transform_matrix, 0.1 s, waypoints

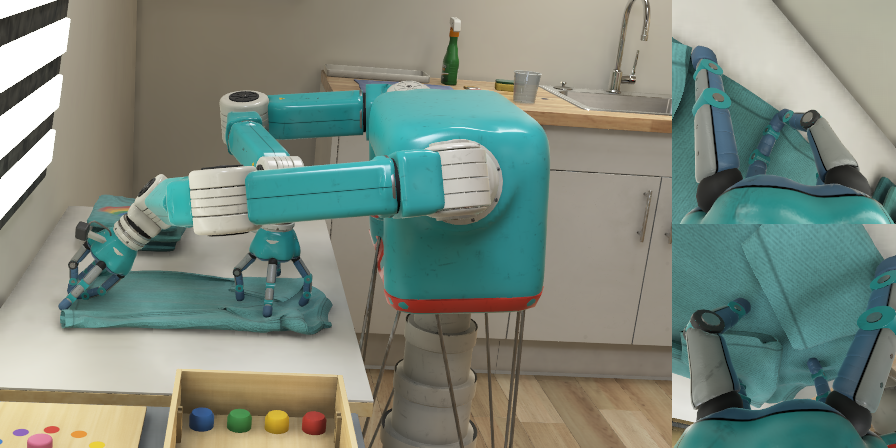R 299 9 754, 0 -1 -100, -100 6 0, 92, tips 0 -53 123, 96 0 108, 0 53 123, -92 0 112. L 627 40 756, 66 3 -75, 75 -1 66, 0, tips 0 1 121, 84 0 118, 0 -6 123, -76 0 122. Base. Camera 297 1572 1343, -6 -96 -28, -100 4 8
right matrix: -0.059 -0.998 0.001 0.299 -0.998 0.059 -0.007 0.009 0.007 -0.002 -1.000 0.754; gripper: 0.092; thumb: 0.000 -0.053 0.123; index: 0.096 0.000 0.108; middle: 0.000 0.053 0.123; ring: -0.092 0.000 0.112
left matrix: -0.008 0.753 0.657 0.627 0.999 -0.014 0.029 0.040 0.031 0.657 -0.753 0.756; gripper: 0.000; thumb: 0.000 0.001 0.121; index: 0.084 0.000 0.118; middle: 0.000 -0.006 0.123; ring: -0.076 0.000 0.122
base: 0.000 0.000 0.000

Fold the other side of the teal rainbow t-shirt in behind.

right matrix: -0.059 -0.998 0.011 0.301 -0.998 0.059 -0.010 0.008 0.010 -0.011 -1.000 0.751; gripper: 0.088; index: 0.096 0.000 0.109; middle: 0.000 0.051 0.124; ring: -0.096 0.000 0.108
left matrix: -0.008 0.747 0.665 0.639 1.000 -0.013 0.027 0.040 0.028 0.665 -0.746 0.755; thumb: 0.000 -0.025 0.099; middle: 0.000 0.032 0.084
